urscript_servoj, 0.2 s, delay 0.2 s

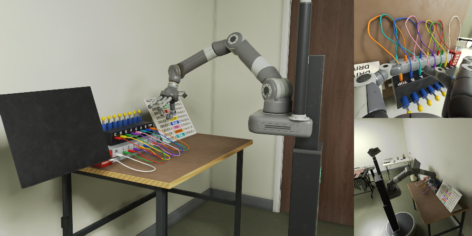R joints 43 50 36 79 -20 71 -117, 689 -104 189, 8 44 -90, 14 89 44, 48, tips 0 -36 160, 30 121 160, 0 35 163, -30 124 157. Torso joints 787. Base. Camera -202 1986 545, 36 -92 -16, -93 -37 1
servoj([0.7483, 0.8691, 0.6352, 1.3856, -0.3563, 1.2350, -2.0385])
rq_move(175)
set_thumb([0.000, -0.036, 0.160])
set_index([0.030, 0.121, 0.160])
set_middle([0.000, 0.035, 0.163])
set_ring([-0.030, 0.124, 0.157])
set_torso([0.787])
set_base([0.000, 0.000, 0.0000])

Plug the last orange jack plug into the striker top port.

servoj([0.6682, 0.5567, 0.6026, 1.6799, -0.4083, 1.1508, -1.8192])
rq_move(169)
set_thumb([0.000, -0.038, 0.161])
set_index([0.030, 0.125, 0.157])
set_middle([0.000, 0.036, 0.163])
set_base([0.000, 0.000, 0.0001])
